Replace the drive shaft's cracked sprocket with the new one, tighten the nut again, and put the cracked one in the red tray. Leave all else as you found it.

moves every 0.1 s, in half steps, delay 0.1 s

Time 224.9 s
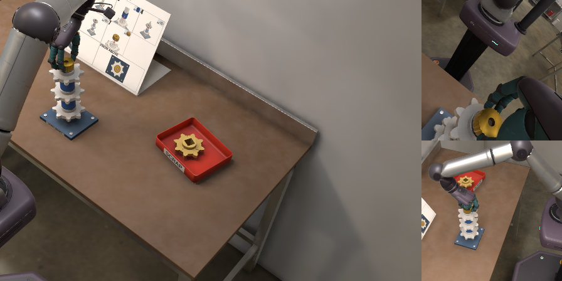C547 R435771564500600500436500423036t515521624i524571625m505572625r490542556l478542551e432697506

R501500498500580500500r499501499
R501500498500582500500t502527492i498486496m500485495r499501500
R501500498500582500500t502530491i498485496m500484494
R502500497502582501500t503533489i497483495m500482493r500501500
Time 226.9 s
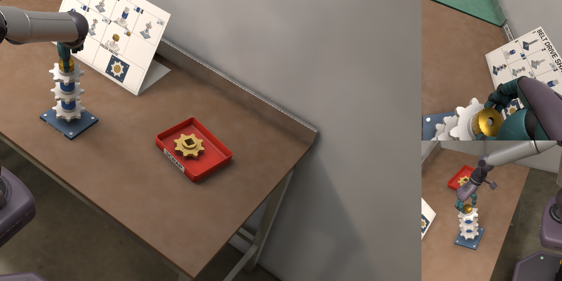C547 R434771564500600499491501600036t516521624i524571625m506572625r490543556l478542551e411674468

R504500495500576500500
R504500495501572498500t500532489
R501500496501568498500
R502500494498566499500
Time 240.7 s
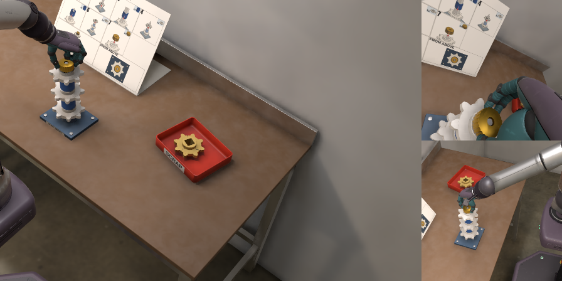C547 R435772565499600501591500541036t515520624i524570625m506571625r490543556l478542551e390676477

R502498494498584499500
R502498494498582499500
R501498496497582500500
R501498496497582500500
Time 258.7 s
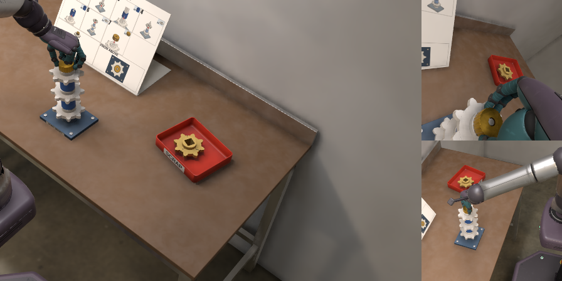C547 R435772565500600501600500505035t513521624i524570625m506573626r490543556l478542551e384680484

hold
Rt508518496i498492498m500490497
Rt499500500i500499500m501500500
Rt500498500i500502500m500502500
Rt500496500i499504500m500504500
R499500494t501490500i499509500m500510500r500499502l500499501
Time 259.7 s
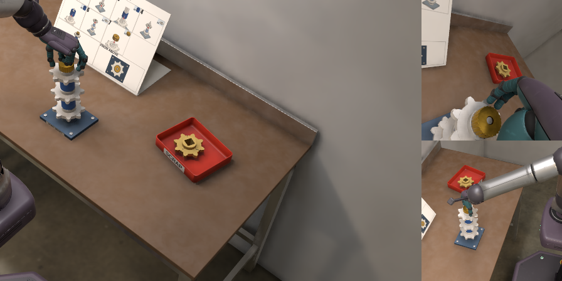C547 R435772564500600500600500502063t514508624i524586626m506584626r490540560l478540555e384681484

Rt500501500r500500502
Rt500501500r500500502l500500502
Rr500500502
Rr500500502l500500501
Rr500500502l500500502
Rr500500502
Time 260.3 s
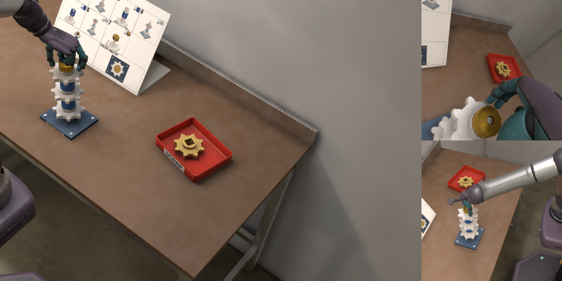C547 R435772564500600500600500502061t515509624i524585626m506585626r490540566l478539560e384681484

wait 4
R502498497
hold
hold
R501490498t500499500i500501500m500501500
R500482500t500497500i500504500m500504500
R501472498
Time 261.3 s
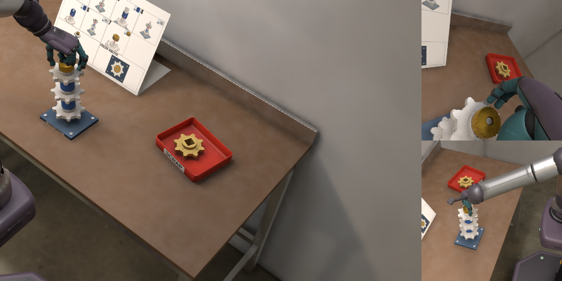C547 R435771564500600500600500502065t515507624i524587626m506587626r490540566l478539560e384680484

R502464497t500495500i500505500m500505500
R501454496t500495500i500504500m500504500
R500446497t500494500i500505500m500505500
R492438494500494500500t500494500i500506500m500506500
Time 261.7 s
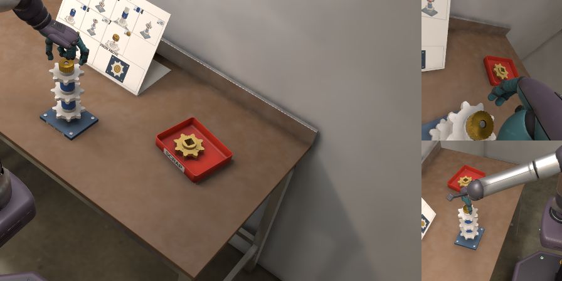C547 R435764564500600500600500502075t515502624i524592626m506591626r490540566l478539560e386679481

R484434491500488500500t500495500
R475434486500480500500t500494501i500505500m500506500
R471438483500472500500t500495501i500505500m500505500
R470442480500470500500t501495500i500505500m500505500
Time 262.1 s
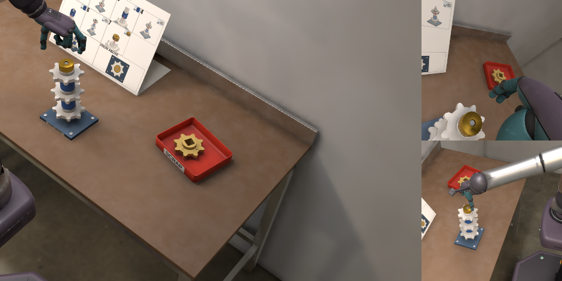C547 R431752562500600500599500514091t514494625i524600626m507599626r490540566l478539560e389676473

R473448479500470500500t501496499i500505500m500505500
R475454481500474500500
R476460485500478500500t500497499i500502499m500504499
R480466487500482500500
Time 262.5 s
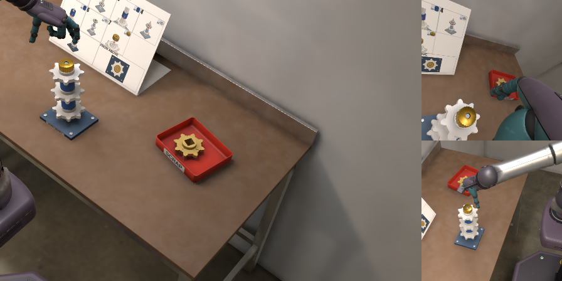C547 R427746560500600500596500527096t515490624i524602625m507604626r490540566l478539560e395673463

R483472489500484500500t500498499i500503499m500502500
R487478490500486500500
R489482492500490500500m500501500
R493484492500492500500t500499500i500503499
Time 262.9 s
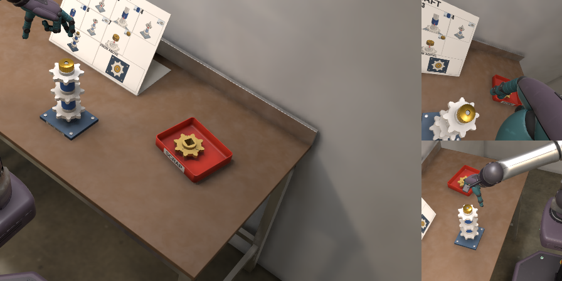C547 R424742559500600500594500535096t515488623i524604625m507606625r490540566l478539560e397672459

R495488494
R498492493
hold
hold
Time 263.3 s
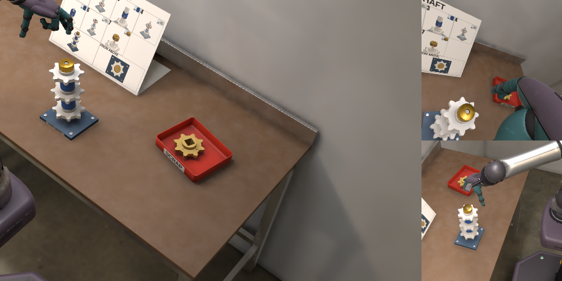C547 R423740558501600500593499537096t515488623i524606624m507606625r490540566l478539560e398672458

hold
hold
hold
hold
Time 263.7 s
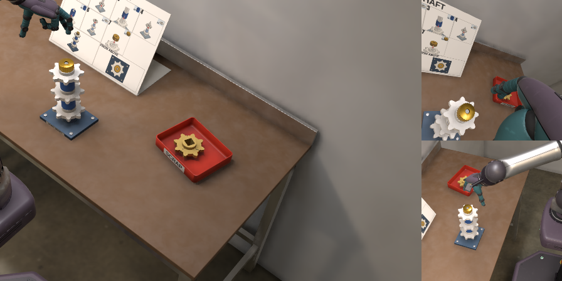C547 R423740558501600500593500537096t515488623i524606624m507606625r490540566l478539560e398672458

hold
hold
hold
hold
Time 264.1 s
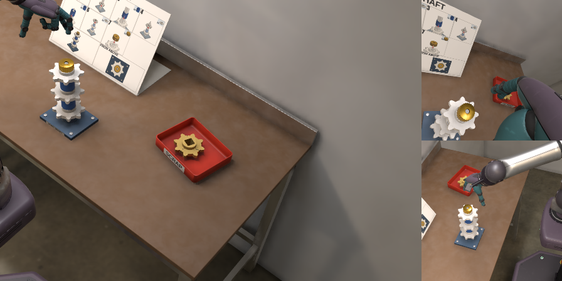C547 R423740558500600500593500537096t515488623i524606624m507606625r490540566l478539560e398672458

done
